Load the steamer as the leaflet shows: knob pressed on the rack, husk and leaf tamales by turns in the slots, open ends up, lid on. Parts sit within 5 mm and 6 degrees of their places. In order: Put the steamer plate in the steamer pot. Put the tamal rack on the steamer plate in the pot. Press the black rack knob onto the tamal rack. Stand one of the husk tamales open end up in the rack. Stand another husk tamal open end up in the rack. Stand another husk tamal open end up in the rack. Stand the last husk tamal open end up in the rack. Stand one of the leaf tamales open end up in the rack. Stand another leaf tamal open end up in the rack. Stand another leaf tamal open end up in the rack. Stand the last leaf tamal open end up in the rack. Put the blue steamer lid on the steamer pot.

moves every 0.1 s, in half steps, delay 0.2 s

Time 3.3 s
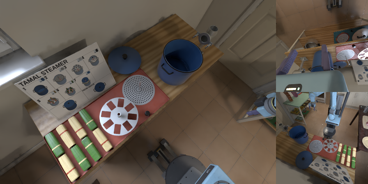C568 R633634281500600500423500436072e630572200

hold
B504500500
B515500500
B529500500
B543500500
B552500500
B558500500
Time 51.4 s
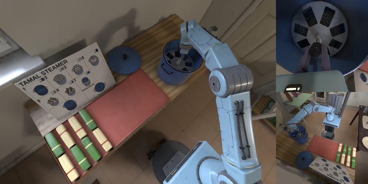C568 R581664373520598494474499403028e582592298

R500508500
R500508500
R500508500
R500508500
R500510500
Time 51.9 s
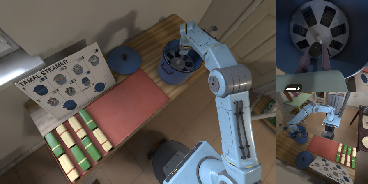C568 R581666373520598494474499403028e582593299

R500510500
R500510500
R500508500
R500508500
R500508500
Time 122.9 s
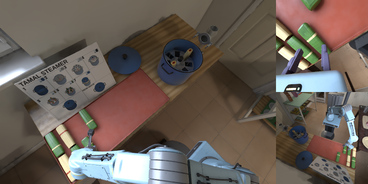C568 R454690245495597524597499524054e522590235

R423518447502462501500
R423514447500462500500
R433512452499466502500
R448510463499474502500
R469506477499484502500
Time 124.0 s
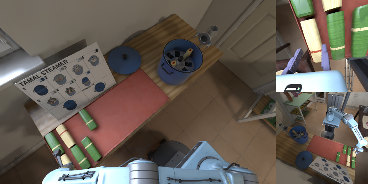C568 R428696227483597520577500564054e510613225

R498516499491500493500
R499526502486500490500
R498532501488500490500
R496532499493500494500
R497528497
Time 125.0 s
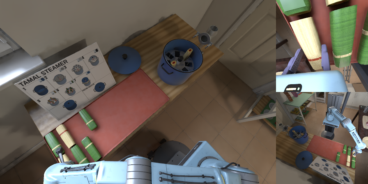C568 R426705226491599511576500565053e507626226

hold
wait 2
R501502498
R499500498501500498460
R499500498501500498460
R500500500501500498460
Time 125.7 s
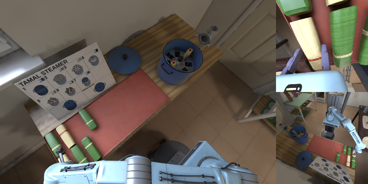C568 R427706226490599511576500565056e507626227

R501500502500502500460
R502500501500502500490
R500500500502500501490
R500500500502500501490
R500500500500500500500
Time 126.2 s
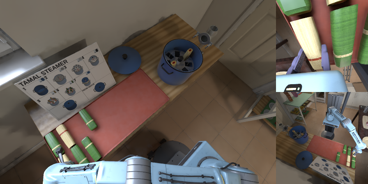C568 R426705226491599511577500564045e507626226

hold
hold
hold
R500482500
R501460502
R509442507500504500500
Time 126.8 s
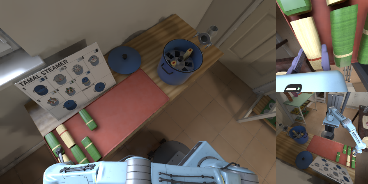C568 R427705226491599511577500564045e507625226

R522438517500512500500
R545454531500522500500
R564474545500532500500
R574488554500538500500
R573490552498538499500
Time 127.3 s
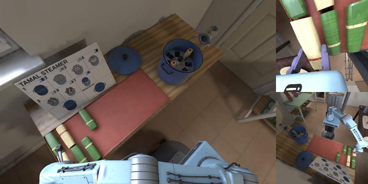C568 R432693230492599512582500557045e511612230

R577492553500538500500
R578492555500540500500
R575494552500540500500
R573496552501538498500
R569498551501536498500
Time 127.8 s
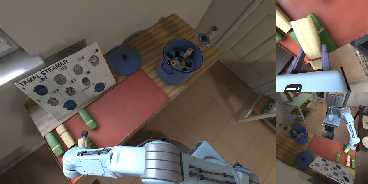C568 R452691244496599514597500525045e521594239

R570500553500538500500
R571500551500540500500
R567500550500540500500
R562500547500538500500
R563500549500540500500
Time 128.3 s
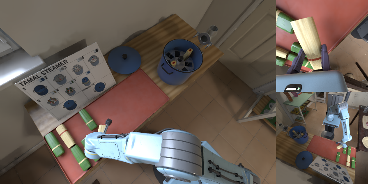C568 R473690260502599514599500484045e531583246

R560498544500538500500
R558498543500538500500
R556498543500538500500
R556498543500540500500
R553498540500538500500
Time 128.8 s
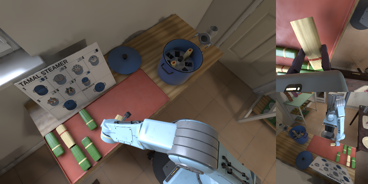C568 R488690271507599513588500453045e536578250

R553498542500538500500
R549502541500538500500
R545504538501540498500
R545508538501540498500
R544508535500538500500
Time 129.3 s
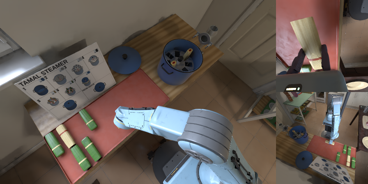C568 R503691283511599509563500422045e543576256

R538508534500538500500e506502514
R534508533500538500500
R533510532500538500500
R533510532500538500500
R529508529500538500500
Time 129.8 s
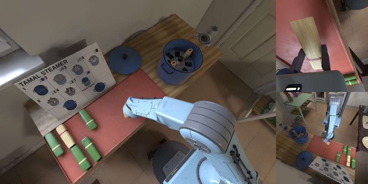C568 R514693292514599504530499405045e545577261

R525508528500538500500
R523508527502538501500
R522508525500540500500
R521508522500540500500
R517508521500538500500
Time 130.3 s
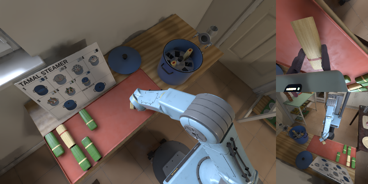C568 R521695299514599499498500400045e546578265

R513508520500538500500
R512506518500538500500
R512506518500538500500
R508508515500538500500
R504510514500538500500
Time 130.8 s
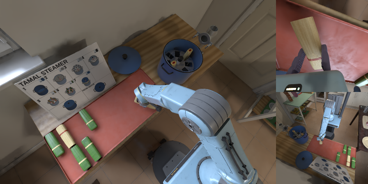C568 R525698305513599494461499408045e547581269

R501510511500538500500
R500512508500538500500
R500516508501534498500
R500522506501522498500
R499526502500510500500
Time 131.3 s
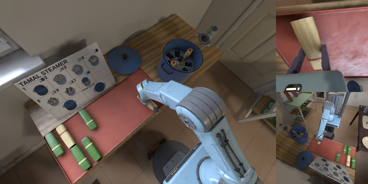C568 R526701309510599489431499428045e546585272

R500518500
hold
hold
R500500500500500500514
R500500500500500500512
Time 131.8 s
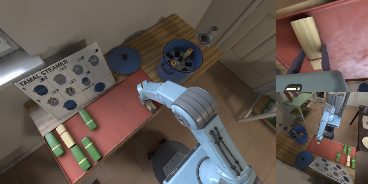C568 R526705309509599489424500435045e545588274

hold
hold
hold
hold
R499500498503500503500
R495498495507500506500
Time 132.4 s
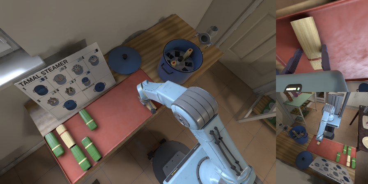C568 R526705309509599489424500435057e545588274

R497498495513500512500
R499498498522500517500
R503500497525502522500
R504502493527502522500
R508502492529500523500
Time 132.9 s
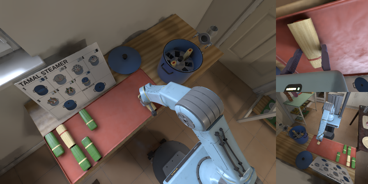C568 R526705309501600499424500435057e547584272

R509500490527500522500
R511500491526500524500
R512502489528500525500
R510504486529500523500
R508504488529500523500e529520537
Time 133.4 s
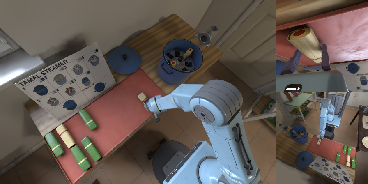C568 R528706306480595523423500436057e557580276

R507502490528500525500
R508500492526500524500
R507500491526500524500
R506500493528500525500
R503500497529500523500
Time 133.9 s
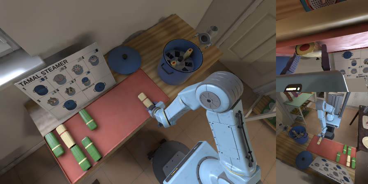C568 R530706303461579546423500436057e564585286

R501500498529500523500
R499498502528500525500
R499498502528500525500
R498498501529500523500
R499500504529500523500
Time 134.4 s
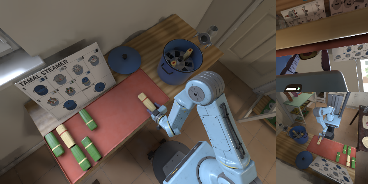C568 R531706302446555564423500436057e563601295

R501498504529498523500
R505498505525498522500
R505500505520500518500
R503500505513500512500
hold
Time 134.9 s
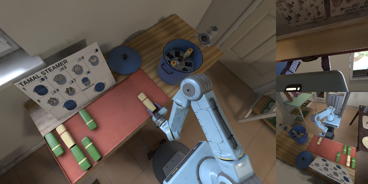C568 R531705302437526573424500435057e570621305

hold
hold
hold
R500500500502502501460
R500500500502502501460
R500500500500500500460
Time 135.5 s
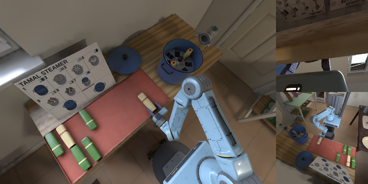C568 R532705303436518575424500435057e574628308

R500500500500498500460
R500500500500500500490
R500500500500500500490
R500500500500500500490
hold
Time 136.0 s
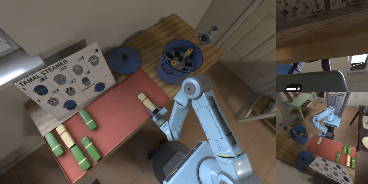C568 R532705303436517575424500435042e574628308

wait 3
R499494502495500495500
R499486504488500490500
R496476505482500484500
R496468507477500479500
R494466507473500478500
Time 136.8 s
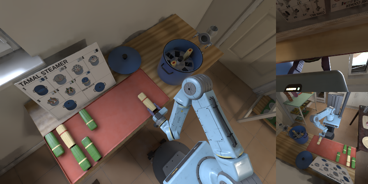C568 R531703304437525574424500435042e569616304

R492468508473500478500
R493470510475500478500
R490470512475500478500
R490474514477500479500
R487474515475500478500
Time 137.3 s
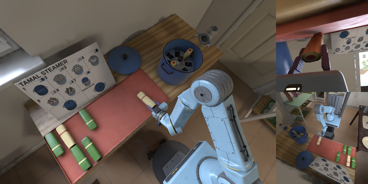C568 R530695306445554564424499435042e566585287

R487474515475500478500
R487474517474500476500
R484478518474500476500
R484480518473500478500
R484480520473502478500
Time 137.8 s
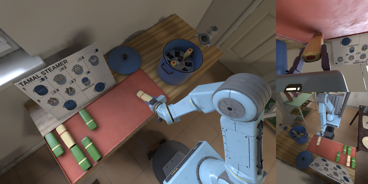C568 R526689310457575550424500435042e568571276

R481476522472502475500
R479472521473500478500
R483456522475500478500
R488432521476500481500
R489416518478500481500
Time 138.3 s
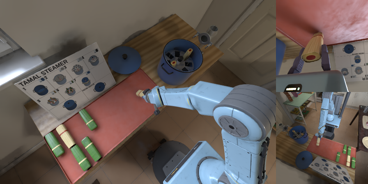C568 R521682316475593529424500435042e562567266

R496412522478500481500e506490493
R499408525477498479500
R507410527477496479500
R511414528479492479500
R518420532479486479500
